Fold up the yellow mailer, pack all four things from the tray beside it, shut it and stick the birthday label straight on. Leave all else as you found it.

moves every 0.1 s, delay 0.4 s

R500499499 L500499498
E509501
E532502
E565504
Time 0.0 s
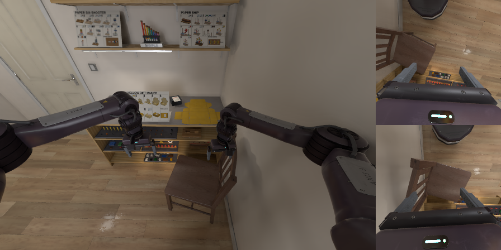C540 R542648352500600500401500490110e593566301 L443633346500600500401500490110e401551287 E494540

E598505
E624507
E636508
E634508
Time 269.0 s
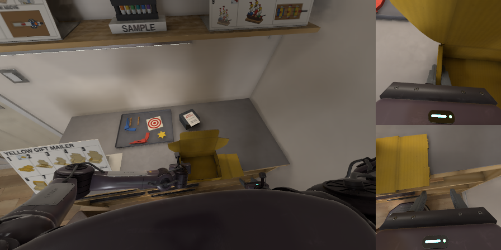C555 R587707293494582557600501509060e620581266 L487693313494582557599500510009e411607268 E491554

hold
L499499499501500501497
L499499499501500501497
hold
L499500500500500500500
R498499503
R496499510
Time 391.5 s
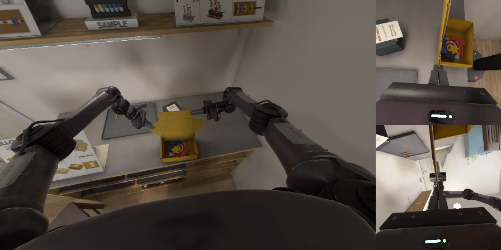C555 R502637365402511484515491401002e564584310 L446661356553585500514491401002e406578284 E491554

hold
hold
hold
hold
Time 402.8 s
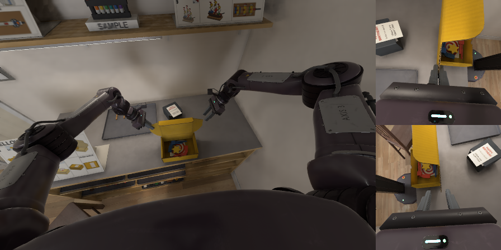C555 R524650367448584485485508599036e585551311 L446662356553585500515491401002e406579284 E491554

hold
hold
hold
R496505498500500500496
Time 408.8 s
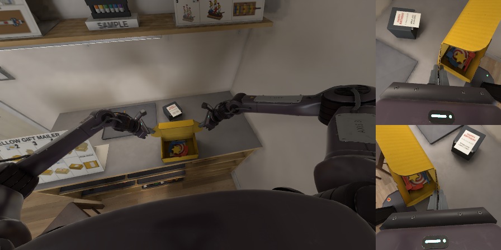C555 R517660358450584520533497594002e599560303 L449661348542584534559502419002e387587260 E491554

R497501492503512502500 L504502493504488499500
R498501493503512502500 L504502493504488499500
R497501493503512502500 L505502494503488499500
R497502494503512502500 L505502494503488499500
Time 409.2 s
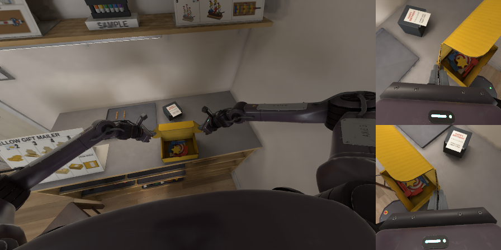C555 R516661355454581536553493584002e604563299 L450662345534581547576507435002e383589252 E491554

R496502494503512503500 L505502494504488499500
R497501494503512503500 L505502494504489498500
R497501493503511503500 L505502495503489498500
R497501493503511502500 L506502495503489498500
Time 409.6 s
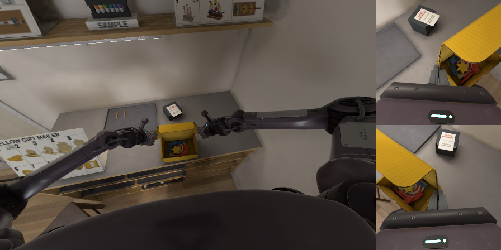C555 R515662353460578548568491572002e604566298 L452663343525578557587508451002e383592248 E491554

R496501494502511503500 L505502495503489498500
R496502494502511503500 L505502496504489498500
R496502494503511503500 L506502496504489498500
R496502494503511503500 L506502496504490498500
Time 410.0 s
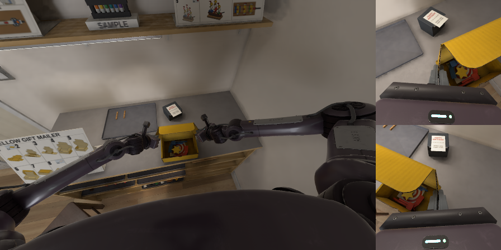C555 R514662350467575558581491558002e603570298 L454663341515575565594508468002e385595245 E491554

R496501495502510503500 L505502497503490498500
R496502496503510503500 L505502497503490498500
R495502496504511504500 L505503497504488498500
R494503495504513505500e483510508 L506503497505487497500
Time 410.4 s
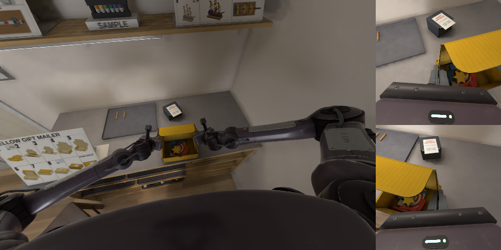C555 R512663348475571566590493543002e601574298 L456664340506571571599507485003e387599244 E491554

R494503495504514505500 L507503497505487496500
R495503495504512504500 L507502497505488497500
R497502496502507503500 L505501498503493498500
R498500498 L502500499501498499500
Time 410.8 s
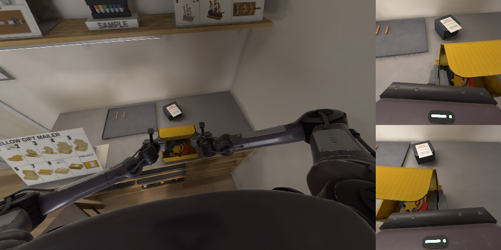C555 R510664347483566573597497525002e595579301 L458665339495566575600503504003e392603247 E491554

hold
hold
hold
Re504510493
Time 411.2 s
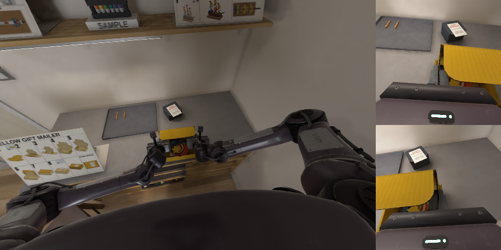C555 R509665345490563577599501513002e590582303 L459666338487563576599499517002e396605251 E491554

Re507519486
Re507522482
Re507522481
Re505522480
Re504523478
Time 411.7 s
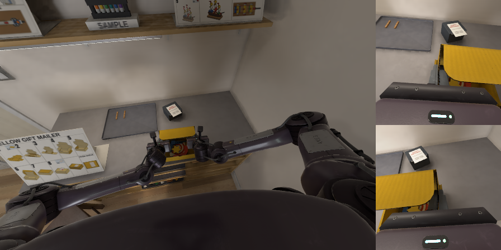C555 R509665346490563577599501512002e592585300 L459666338488563576599499517002e396605251 E491554

Re503523477
R499500499e502523477
Re500523475
Re498522474
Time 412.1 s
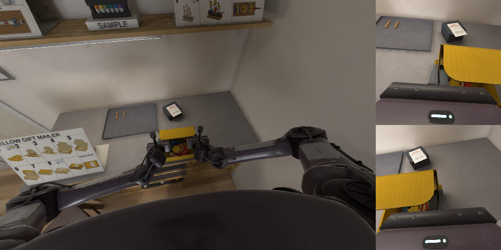C555 R509665346490563577599501513002e594592294 L459666338488563576599499517002e396606251 E491554

Re497522473
Re495522472
Re493521471
Re491520470
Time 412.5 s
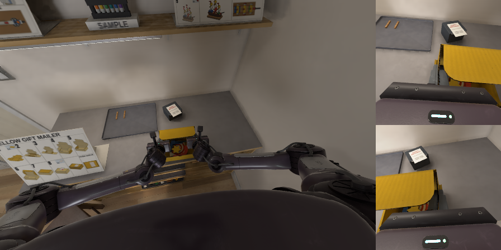C555 R509665346490563577599501513002e595604281 L459666338488563576599499517002e396605251 E491554

Re489520469
Re486519468
Re483518467
R499501497502500500500e484514473 L502501498502499500500
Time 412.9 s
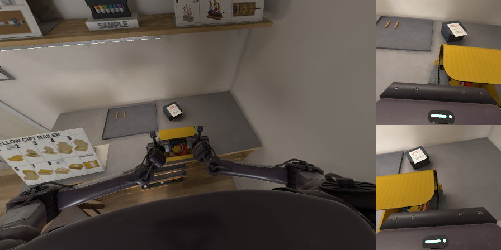C555 R509665346490563577599501513002e592613269 L459666338488563576599499517002e396605251 E491554

R499503494506503502500e488509484 L503504496506497499500
R499504493508504503500e490506492 L504506495509495499500
R498505493509504503500 L504506494509495499500
R499505493509504503500 L504507494509496500500
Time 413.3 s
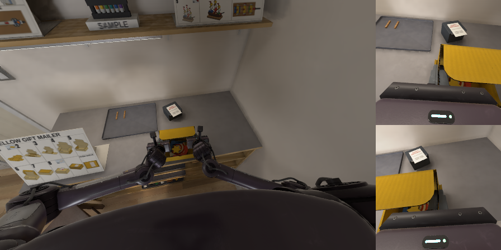C555 R509665346490563577599501512002e588619258 L459666338487563577599499517002e396605251 E491554

R499505493509502502500 L503507494509498500500
R500506494509500501500 L502507494509500501500
R500506494509499501500 L501507494509501502500
R500506494509499501500 L501507494509500502500
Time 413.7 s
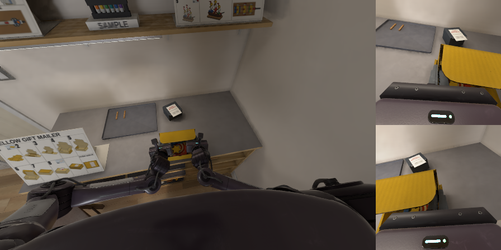C555 R509667344493552585600504506002e583622253 L460668336482553583597496523003e402608255 E491554

R499507494509499501500 L501508495509500501500e514513489
R499507494509500501500 L501509495510500501500e516515483
R499507494509500501500 L501509494510500502500e517515483
R500508495509499502500 L502509494509500502500e518513485
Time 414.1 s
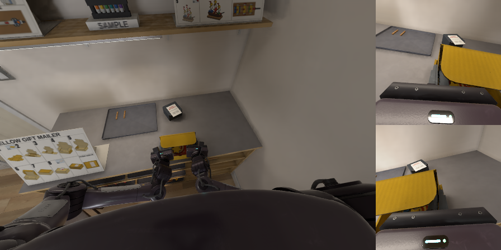C555 R509670341492540591600506506002e581623251 L461671335481540590597494523002e408612255 E491554

R500508496509499501500 L501509495508500502500e518511488
R500507497509500501500 L501508496508500501500e518510490
R500507497509500501500 L501508496508500501500e520509491
R500505497506500501500 L501506496506500501500e516507493
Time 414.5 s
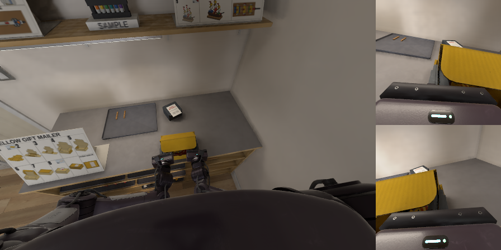C555 R509673340492525596600507507002e578624249 L461675333480525595597493522003e415618250 E491554

R499502498503500500500
hold
L501501498500500500500
hold
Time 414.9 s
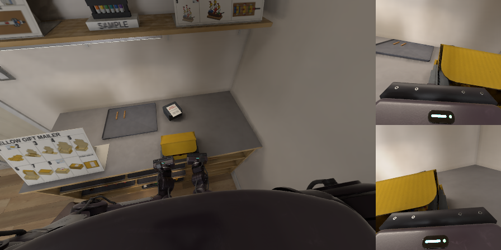C555 R510677339491512599599508508002e572626248 L461678332480512597597492521002e423623245 E491554

hold
R500499499499499500519
hold
hold
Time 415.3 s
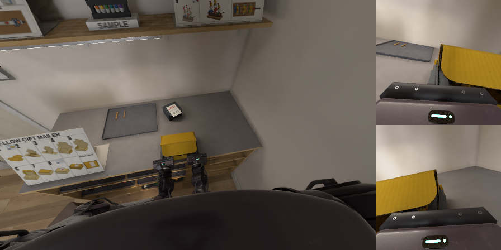C555 R509677338491510599599508508002e570626248 L461678331479510597597492521002e425624244 E491554

hold
hold
R500500499
L499500498
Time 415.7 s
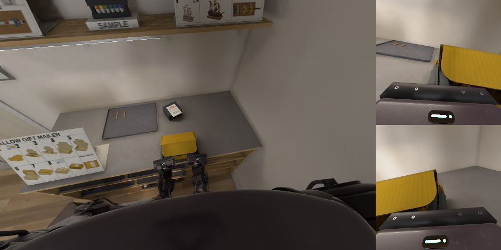C555 R510677338491511599599508508005e571626248 L461678331479510597597492521002e425624244 E491554

hold
hold
hold
hold
hold
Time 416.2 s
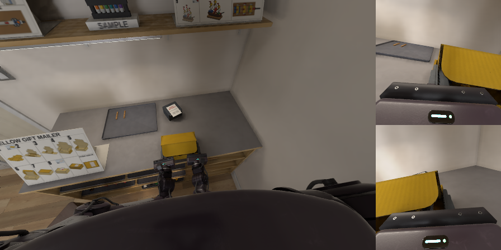C555 R509677338491511599599508509022e571626248 L461678331480510597597492521002e425624244 E491554

R500500500
hold
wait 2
R500498485
R501497470
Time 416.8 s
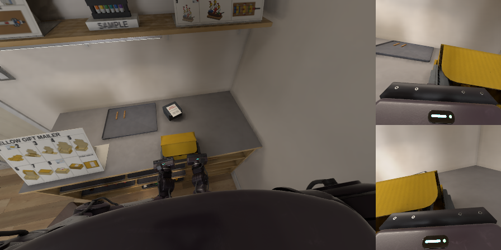C555 R509677338491511599599508509022e571626248 L461678331480510597597492521002e425624244 E491554

R503497465
R506496470500500499508e507497478
R518494485497499497500e524492485
R532491501494497495500
R539489509492495494500
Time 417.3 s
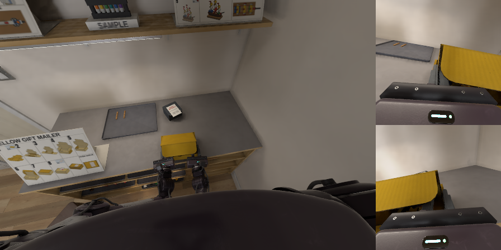C555 R510677332490511599599508509022e572626244 L461678331480510597597492521003e425624243 E491554

R536488509491495494516
R520486508489497496500
R502482507487500497500
R494480507486500498500
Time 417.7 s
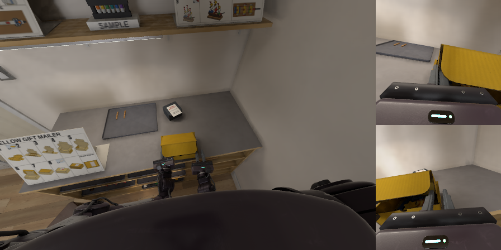C555 R520674327488518598599503511029e590620241 L461679331480510597597492521002e425624244 E491554

R493481507486500498500
R495481508486500498500
R496480508486500498500
R495480508485500498500
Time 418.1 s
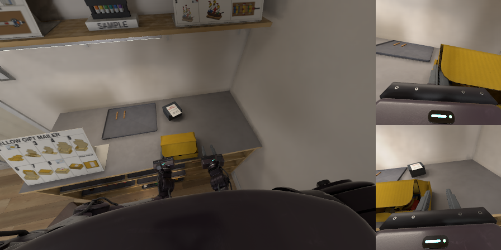C555 R526667330486536592599500515040e600612245 L461678331480511597597492521002e424624244 E491554

R493482508485500498500
R484489508485500498500
R474495509485500498500
R468497510485500497500
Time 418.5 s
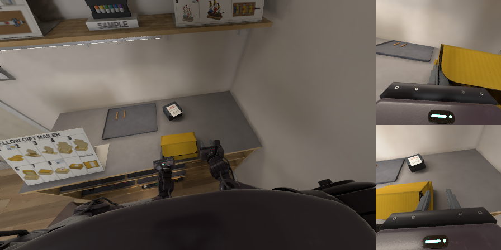C555 R524659334488556582599500515040e603610250 L461679331480511597597492521002e424624244 E491554

R467497509485500497500
R468497509485500498500
R469498508486500498500
R468506506488500499500
